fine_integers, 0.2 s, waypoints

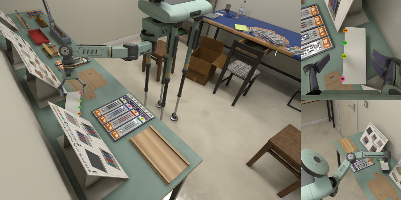R 906 145 124, 23 45 -86, 92 -39 4, 110. Base. Camera 1064 1004 851, -48 -53 -70, -78 62 6
90567,14468,12375,-23317,-15700,-6659,11035,0,0,0

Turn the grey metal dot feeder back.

92427,14429,10475,-23212,-15018,-6777,11034,-2,20,0
